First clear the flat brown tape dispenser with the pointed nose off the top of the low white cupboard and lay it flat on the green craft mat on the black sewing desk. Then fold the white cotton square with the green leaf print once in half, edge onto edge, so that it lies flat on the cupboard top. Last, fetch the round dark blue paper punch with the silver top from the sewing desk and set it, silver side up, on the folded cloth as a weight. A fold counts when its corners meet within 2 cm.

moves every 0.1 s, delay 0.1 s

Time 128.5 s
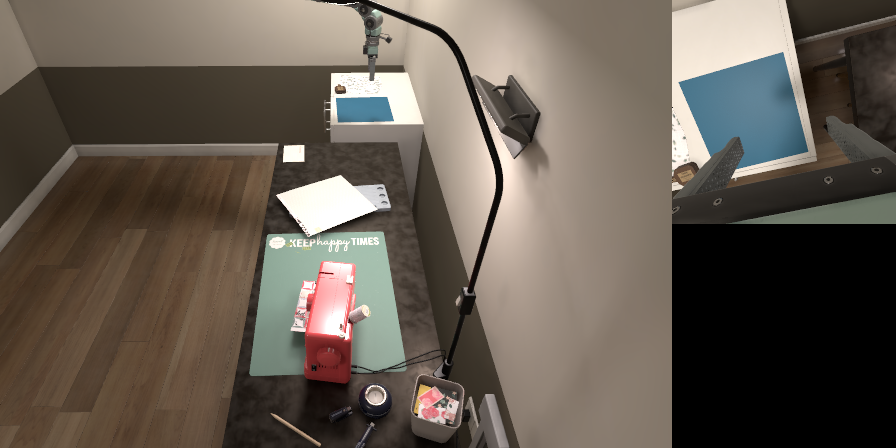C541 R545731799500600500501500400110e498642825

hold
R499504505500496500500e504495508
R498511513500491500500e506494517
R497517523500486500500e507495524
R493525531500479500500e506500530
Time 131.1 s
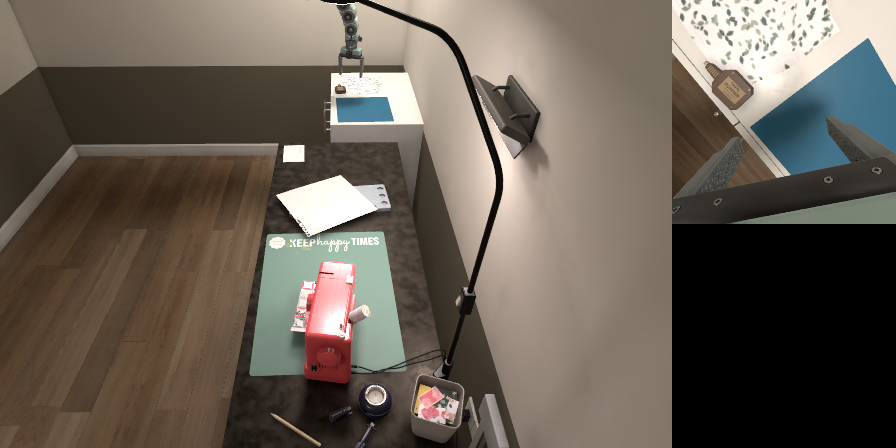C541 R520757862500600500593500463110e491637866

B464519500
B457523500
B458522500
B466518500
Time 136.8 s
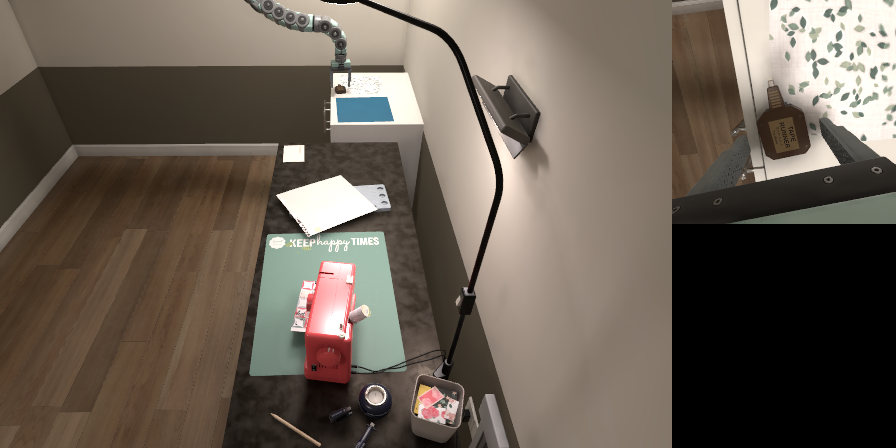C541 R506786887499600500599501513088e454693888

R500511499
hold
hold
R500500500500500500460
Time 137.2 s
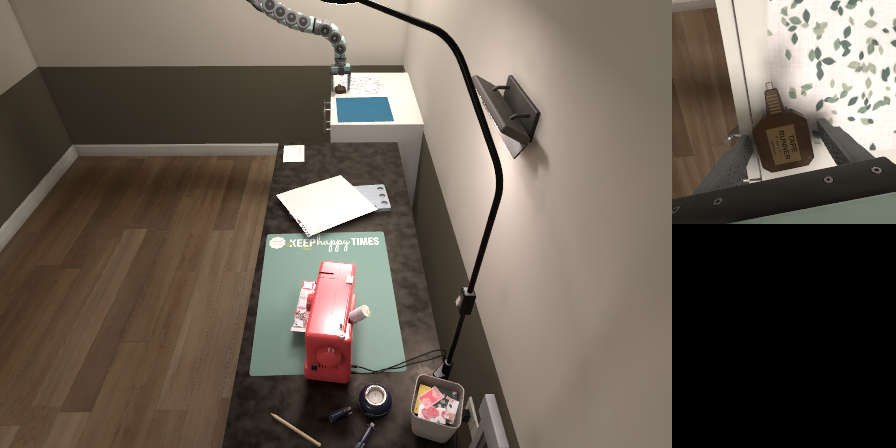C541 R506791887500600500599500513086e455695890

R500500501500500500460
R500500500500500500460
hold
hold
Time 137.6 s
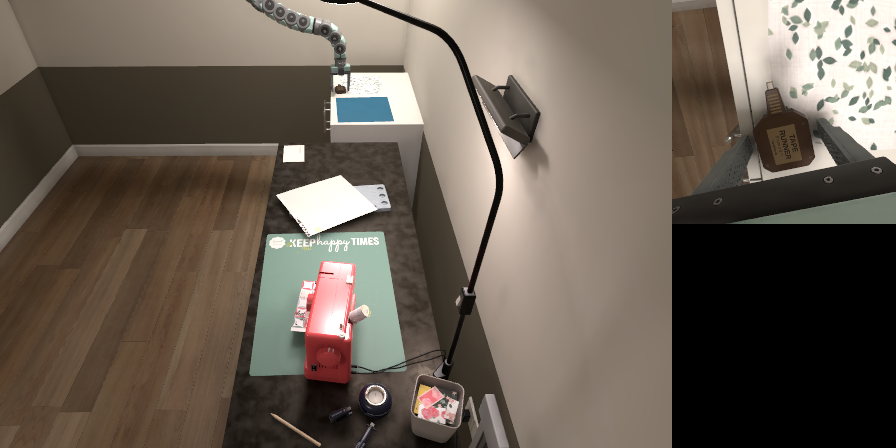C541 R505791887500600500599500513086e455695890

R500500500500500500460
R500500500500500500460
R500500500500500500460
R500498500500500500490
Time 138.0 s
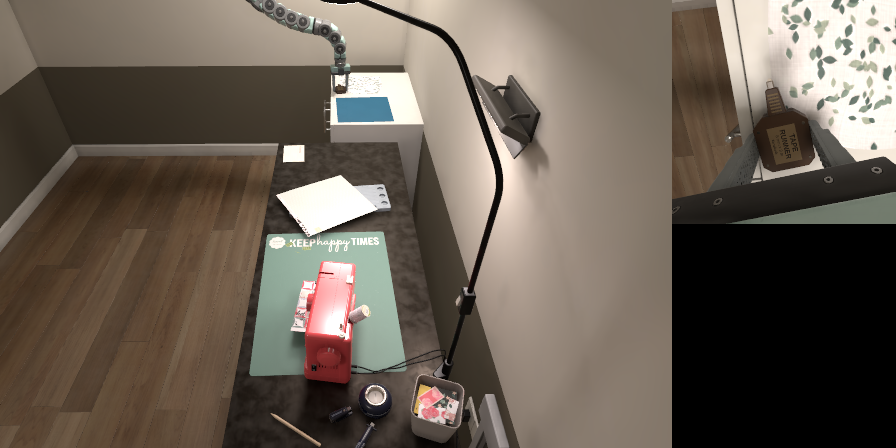C541 R506791887500600500599500513063e455695889

R500489500500500500490
R500477500500500500490e495494491
R497467496e488493480
R488462491
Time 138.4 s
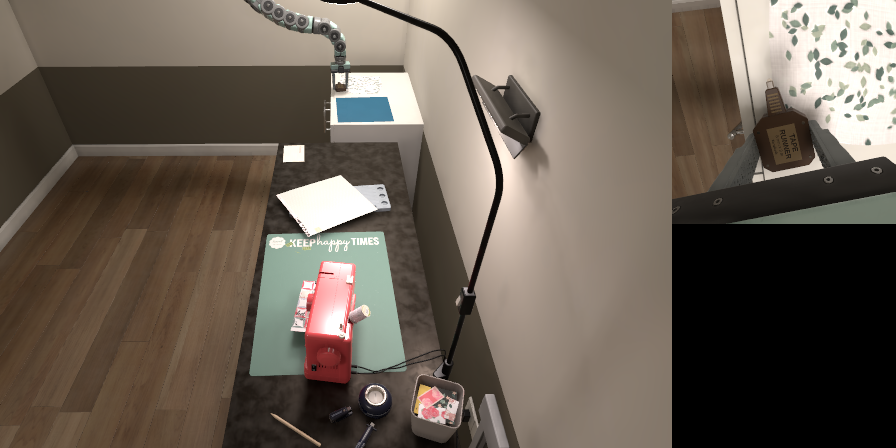C541 R506786887501600500599499513063e453694887

R477466482
R469473478
R463480475
R463484476
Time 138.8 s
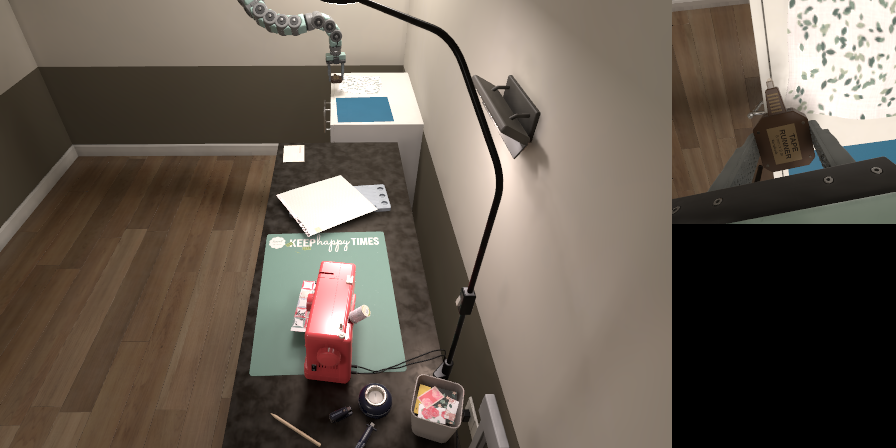C541 R498771881502600499599498514063e443692871

R469488479e475493467
R477490483e482491475
R487494491
R494498496
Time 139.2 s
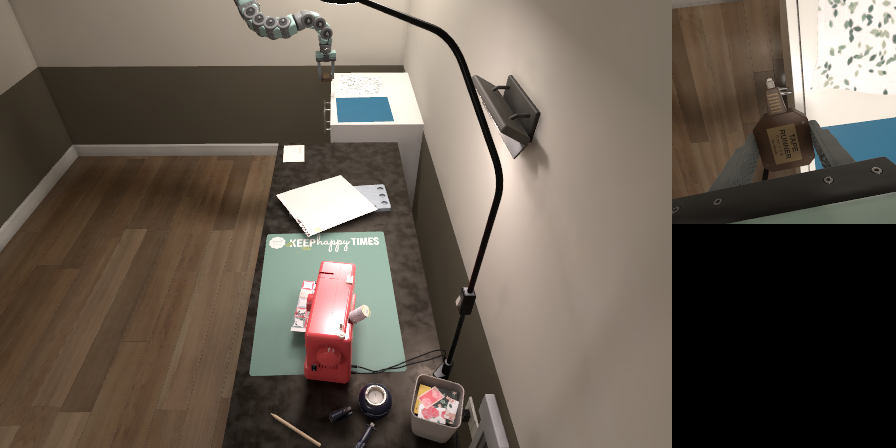C541 R485766873501600500599499514063e432690857

hold
hold
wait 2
B500499500
B500496500
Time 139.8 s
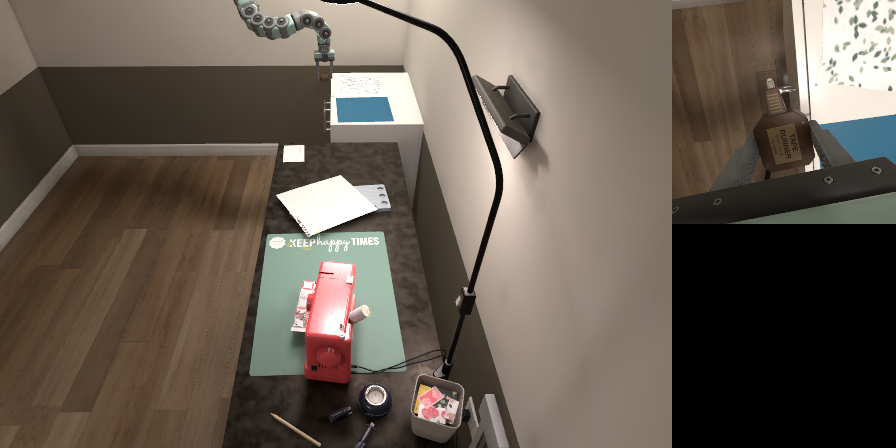C541 R483765872500600500599500513063e431689855

B500493500
B499489500
B499485500
B499482500
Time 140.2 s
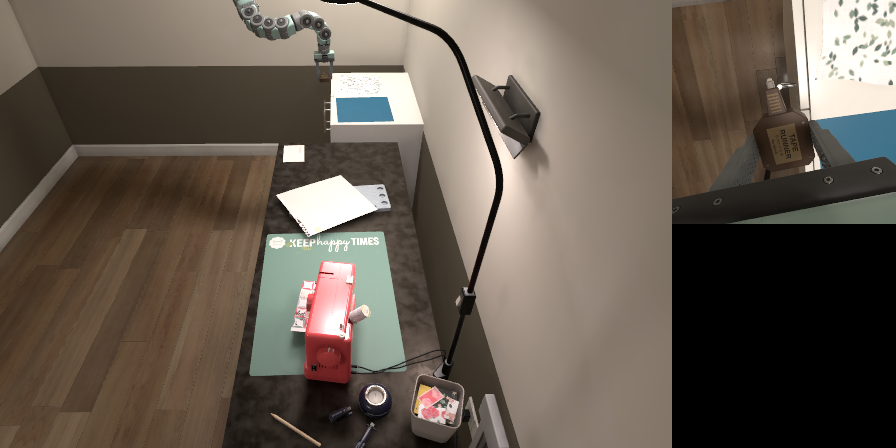C541 R483765868500600500599500513063e431689853

B499478500
B498475500
B498471500
B498468500
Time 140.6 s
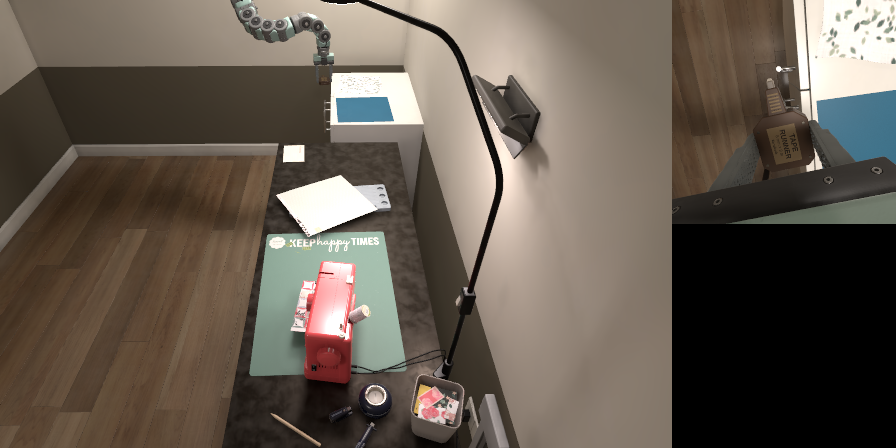C541 R482765858500600500599500513063e430689843

B498464500
B497461500
B497458500
B497455500
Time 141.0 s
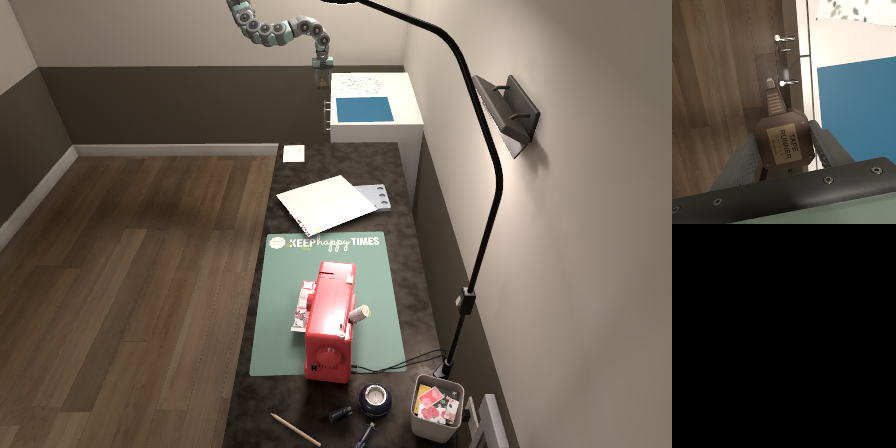C541 R481765842500600500599500513063e429690828

B497452500
B496449500
B496446500
B496444500
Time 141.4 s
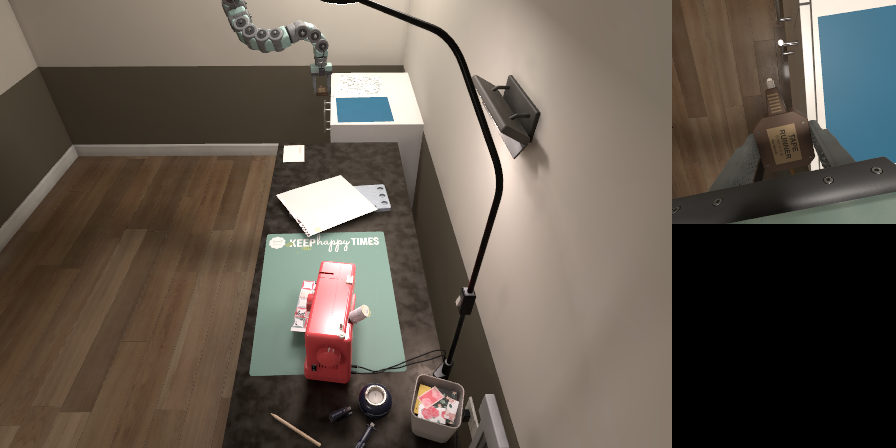C541 R480765820500600500599500513063e428689807

B496442500
B496439500
B496437500
B496435500
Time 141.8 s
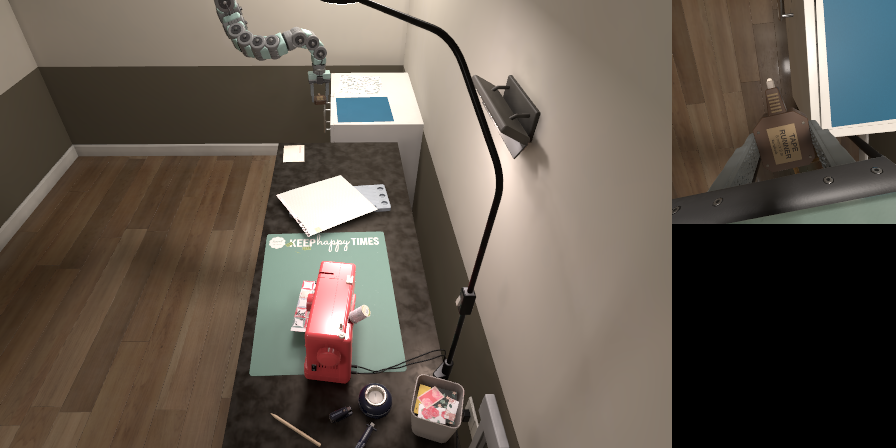C541 R479765794500600500599500513063e426690781

B496433500
B495431500
B495430500
B495429500
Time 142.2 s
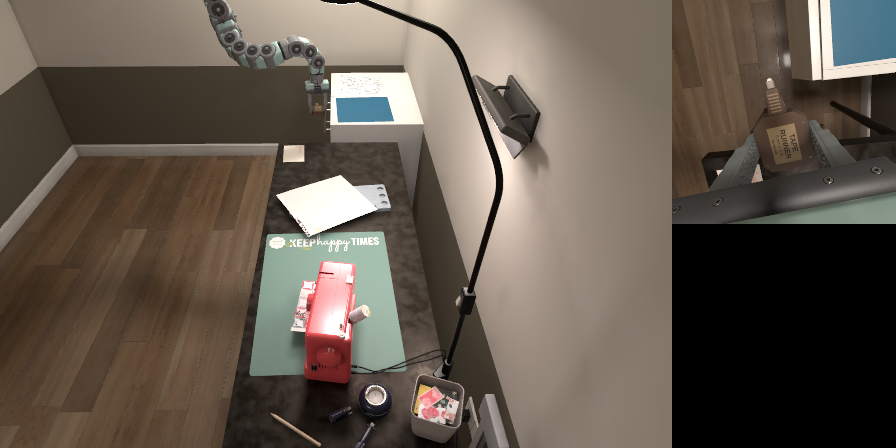C541 R477765764500600500599500513063e425689752

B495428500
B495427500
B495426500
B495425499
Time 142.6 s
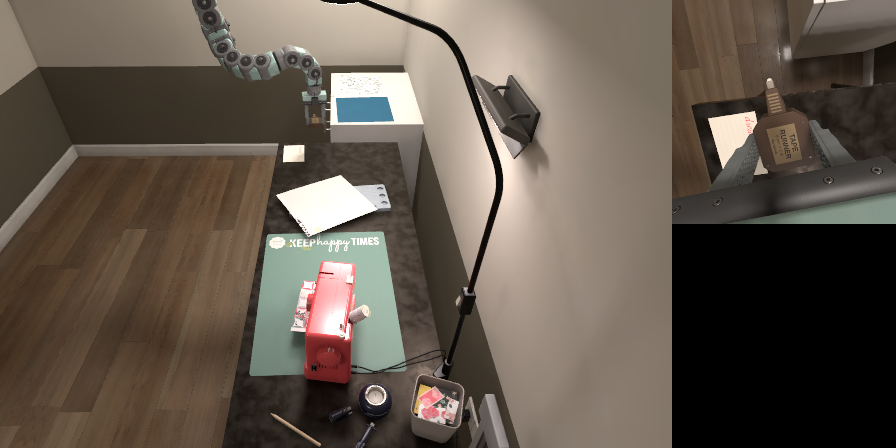C541 R475765733500600500599500513063e423690720

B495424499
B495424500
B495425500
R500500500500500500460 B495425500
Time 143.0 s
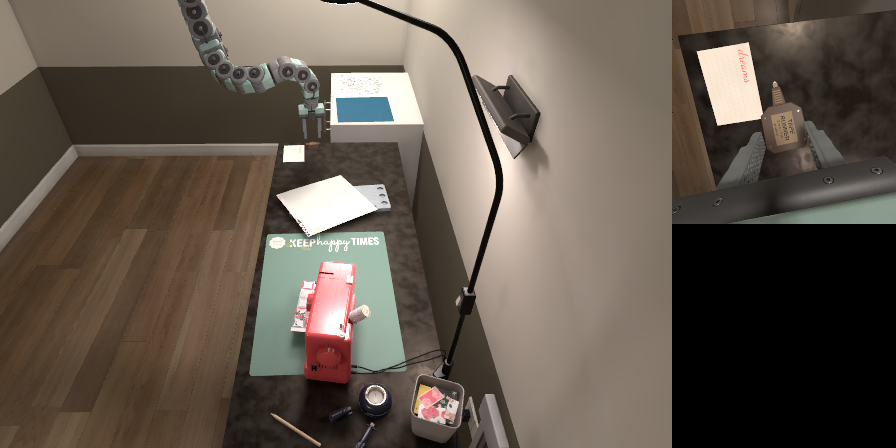C541 R473765699500600500599500513053e421689687

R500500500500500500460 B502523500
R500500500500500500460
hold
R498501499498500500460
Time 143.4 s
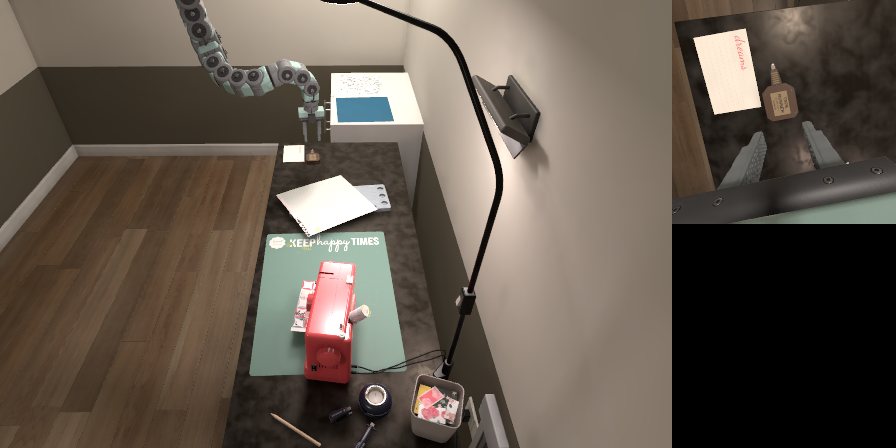C541 R474765703500600503599499514045e421690679

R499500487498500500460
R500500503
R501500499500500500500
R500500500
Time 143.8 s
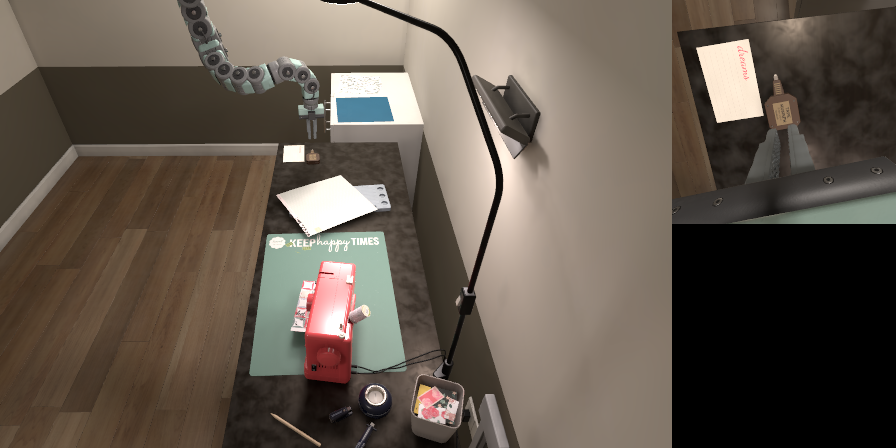C541 R473765702500600500599500513009e421689686

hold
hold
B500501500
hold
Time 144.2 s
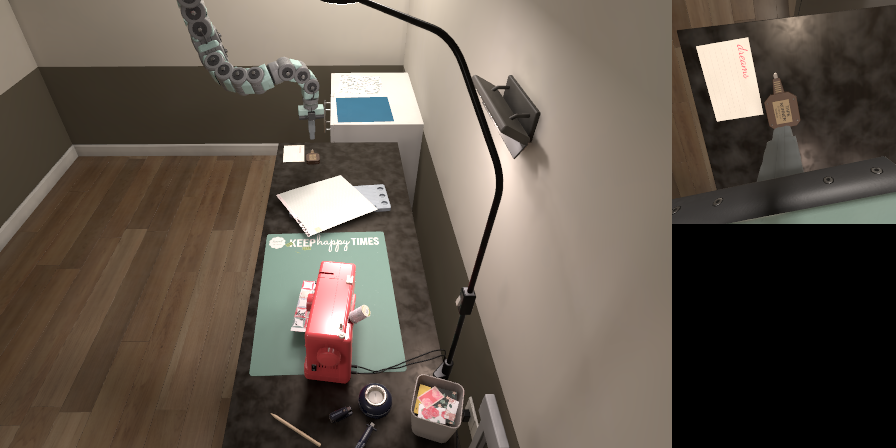C541 R473765701500600500599500513000e421690685

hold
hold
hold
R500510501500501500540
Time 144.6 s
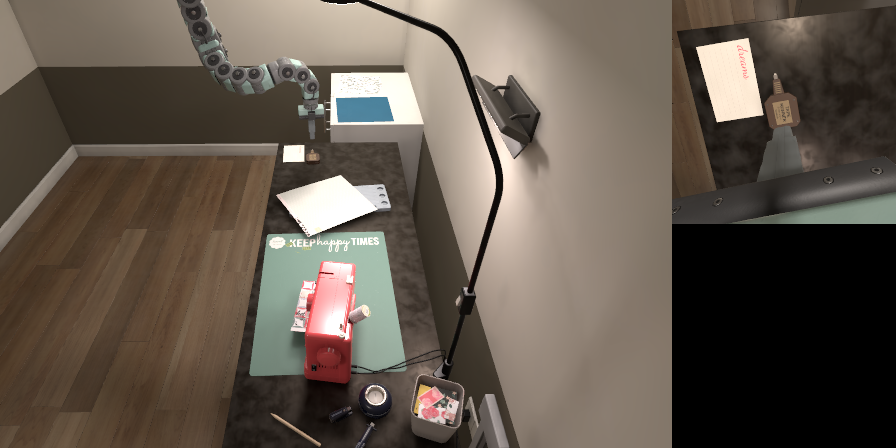C541 R473765701500600500599500513000e421690685

R500520501500502500540
R499529503500502500540
R500531502500503499540
R500530503500503499540
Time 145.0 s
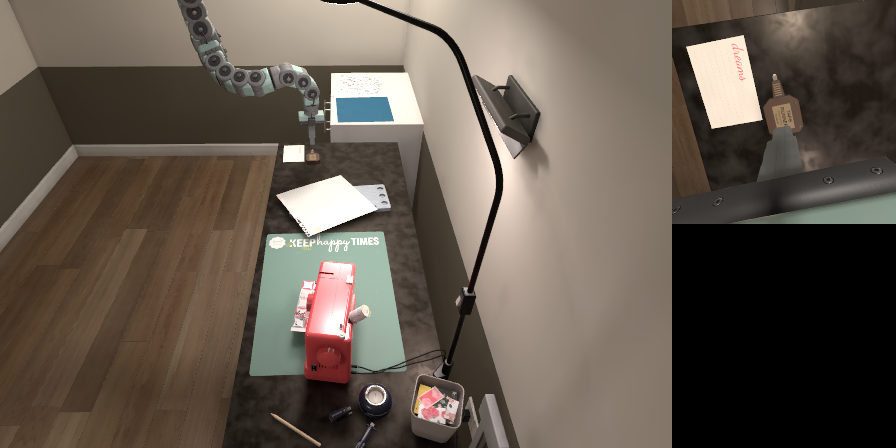C541 R473774702500600500599500511000e421694687

R500524502500502500540
R502513502499501499540
R502504501499501499540
R500500499500500499540
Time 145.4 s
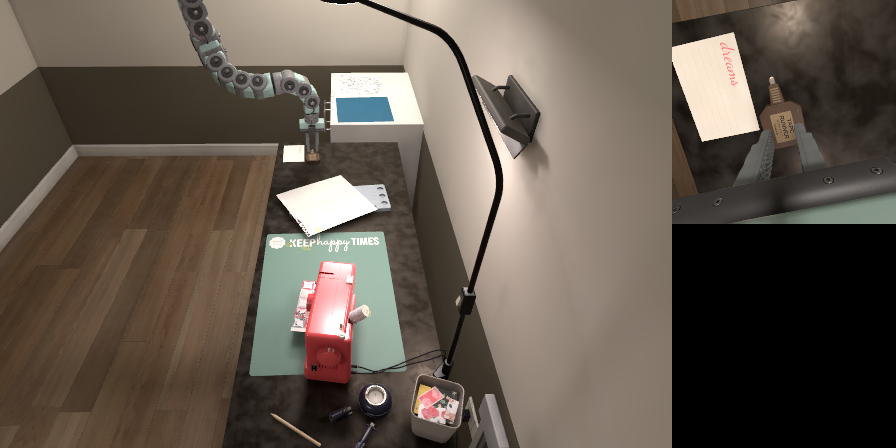C541 R473783703500600500600501508033e421699691

R500499500500500499540
R500500499500500500535
hold
hold
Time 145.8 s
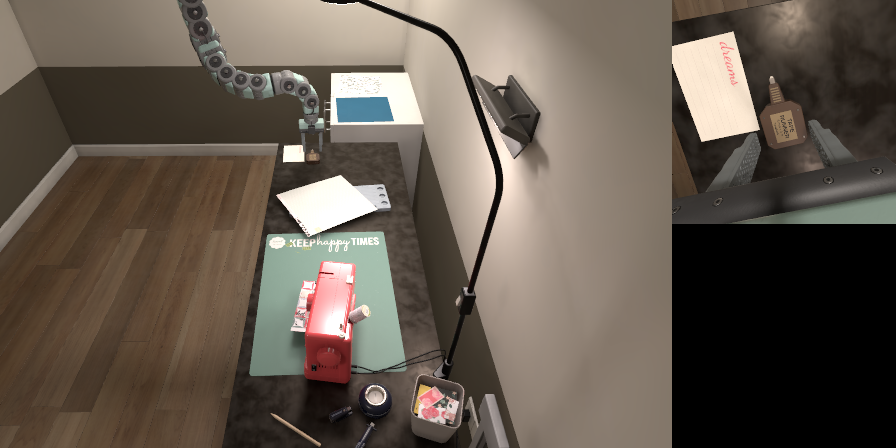C541 R473783702500600500600500508069e420699690

R499500500
hold
R500505501
R500514502
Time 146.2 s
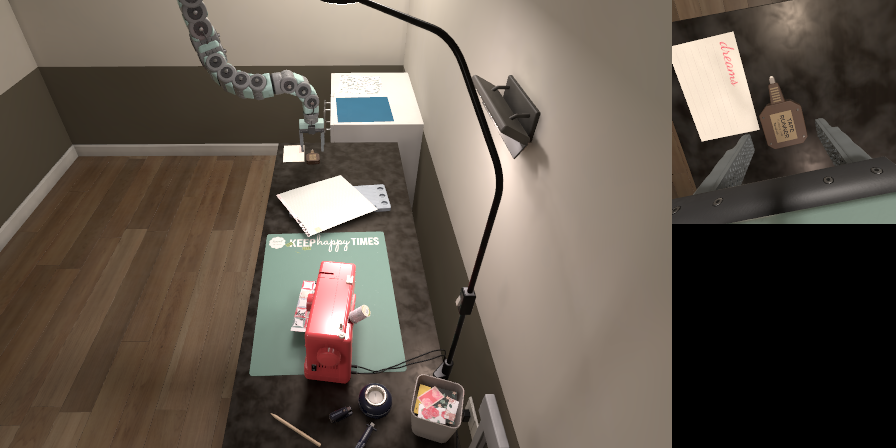C541 R473783702500600500600500508082e420699690

R499520502
R500522502
R501520501
R500518501
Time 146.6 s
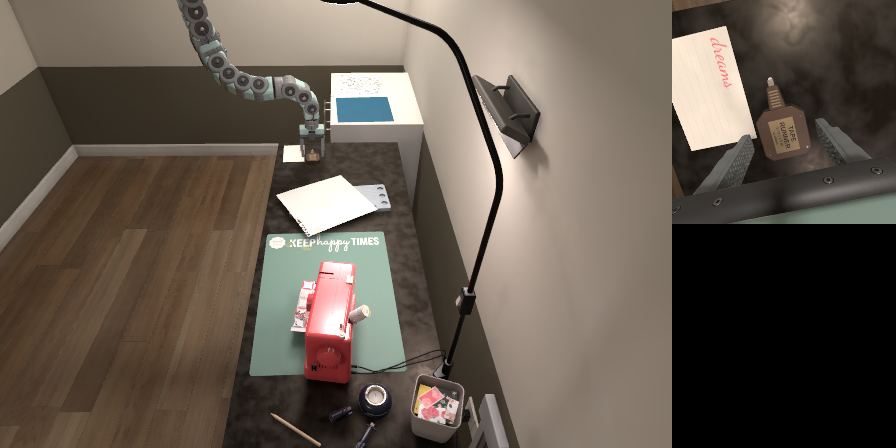C541 R473791703499600501600501508082e421703693

R500513499
hold
R500501500
R499500500499500500460
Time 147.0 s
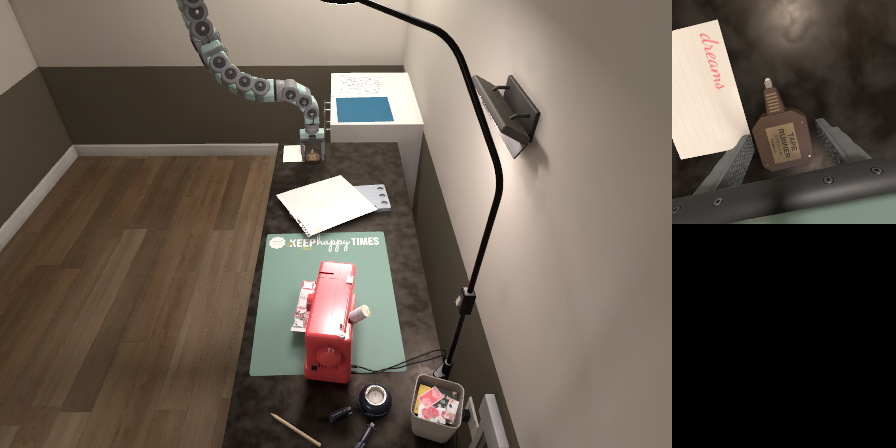C541 R473796703500600500600500508082e421705696

R500500500500500500460
R501500501500500499460
hold
R500500500500500500460
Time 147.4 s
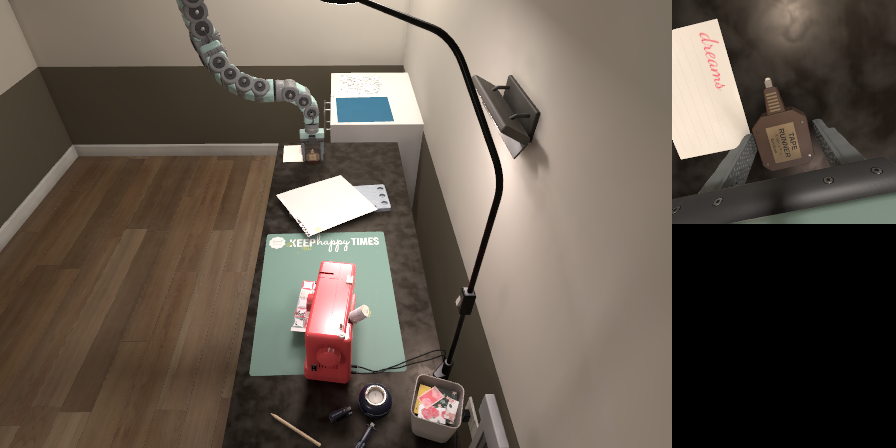C541 R473796703500600500600500508071e421705695

R501499500500500500460
R500499500500500500490
R500493500500500500490
R501482499500500500490
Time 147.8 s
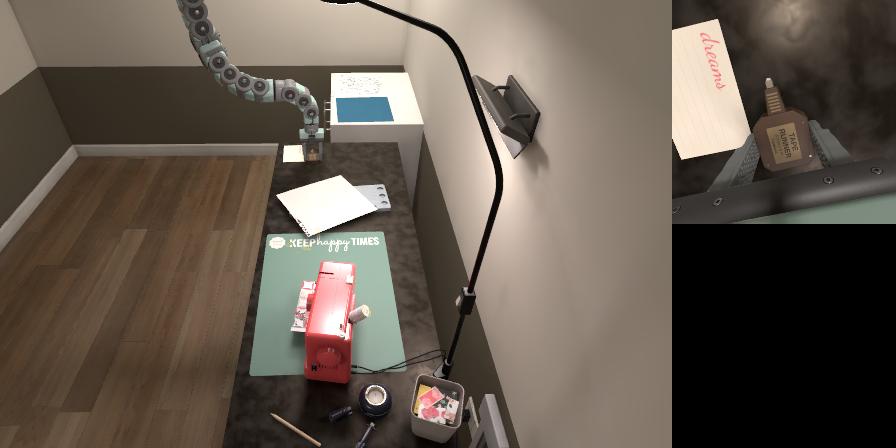C541 R472795703500600500600500508063e420705695

R501470495
R498461488
R498459478
R497463471e499474474
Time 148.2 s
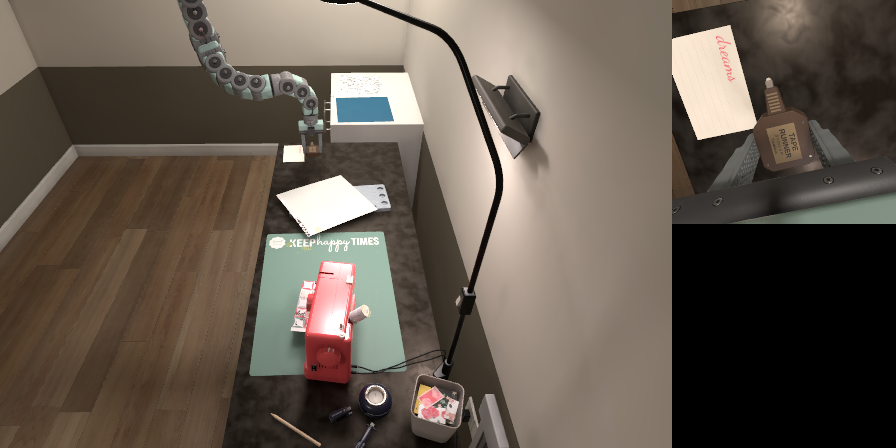C541 R473782700501600499600499508063e419700690

R498469470e499477477
R498475474e498484482
R499485483e500493490
R499494492e500498496
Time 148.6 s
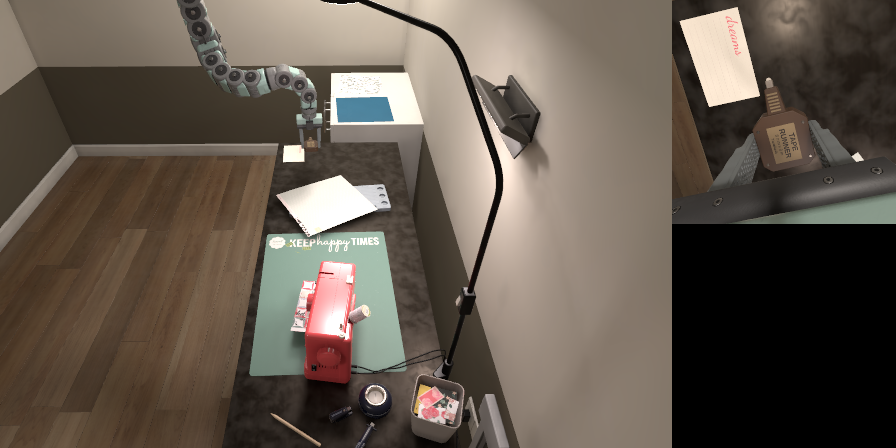C541 R472770689501600500600499508063e418691681

hold
R499500500
hold
hold
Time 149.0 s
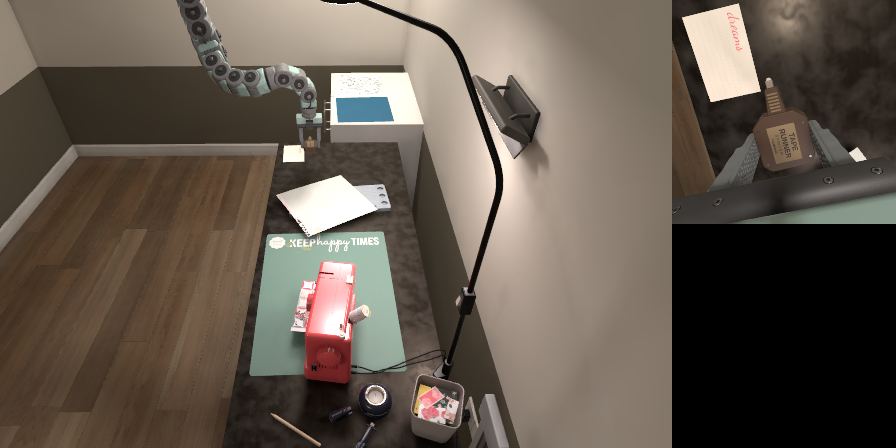C541 R472769688500600500600500508063e418691680

hold
B500498500
B500492500
B499485500
B498478500
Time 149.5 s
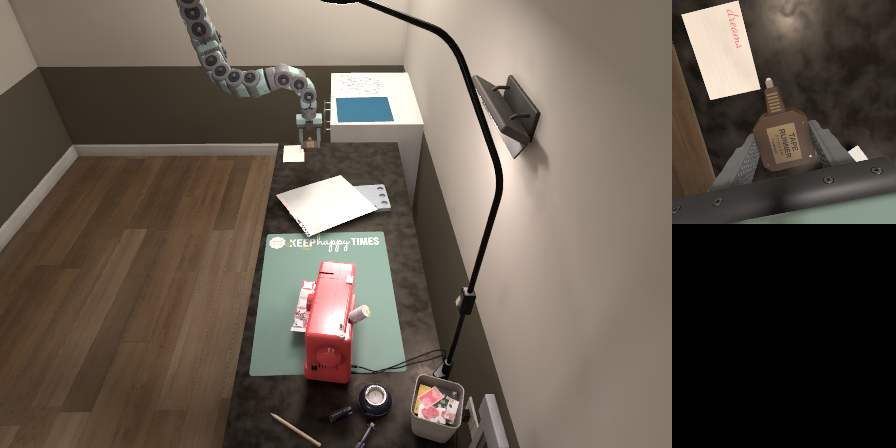C541 R472769686500600500600500508063e418691678

B498471500
B498465500
B498459500
B497453500
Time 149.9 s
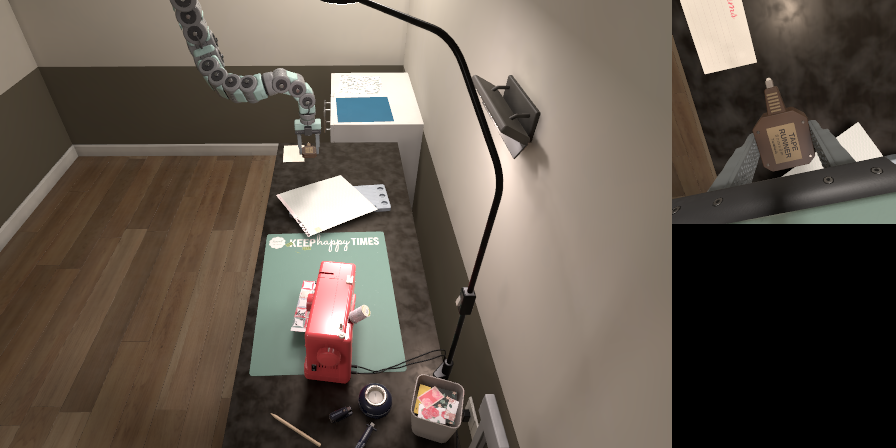C541 R471769672500600500600500508063e417691666

B497447500
B496442500
B496439500
B496436501
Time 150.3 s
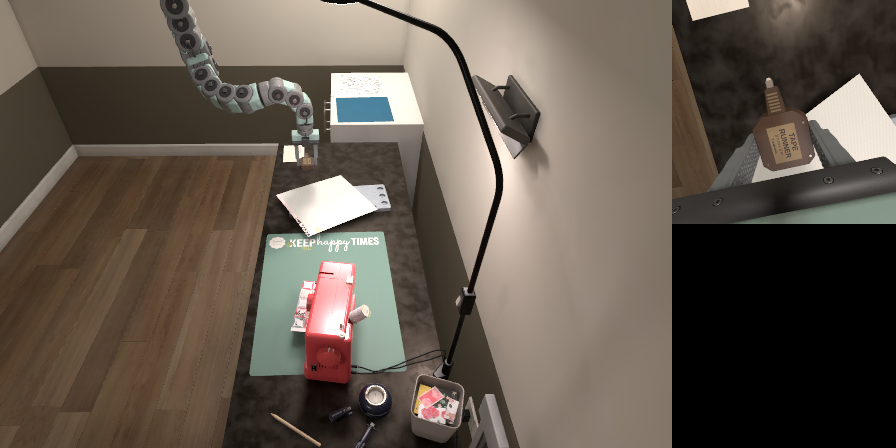C541 R469769648500600500600500508063e416691644

B496433501
B496430500
B496429500
B496429500
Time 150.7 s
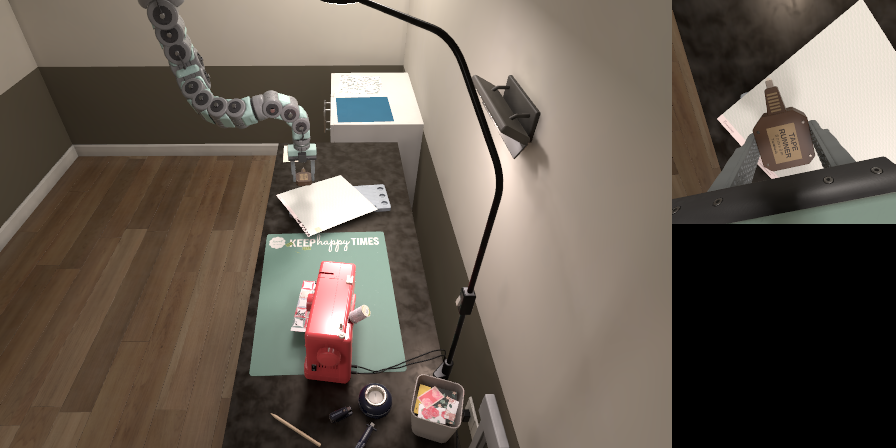C541 R468769619500600500600500508063e414691614

B496429500
B495430500
B495431500
B496434500
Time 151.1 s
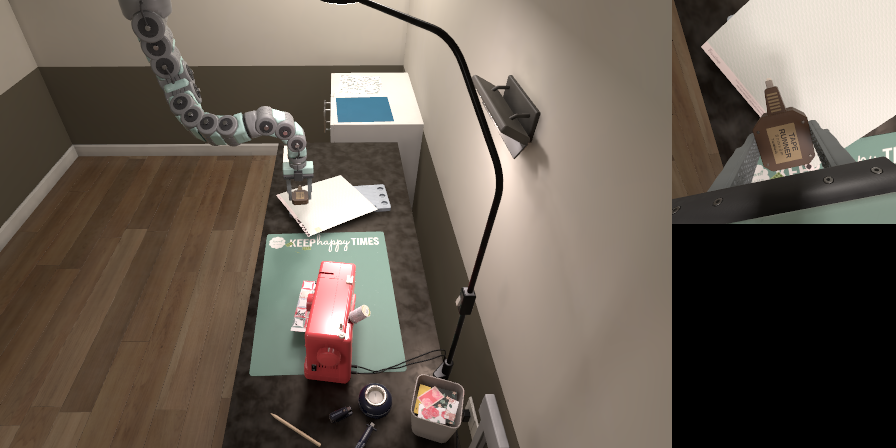C541 R466769588500600500600500508063e413691583

B497437500
B497441500
B496445500
B497450500
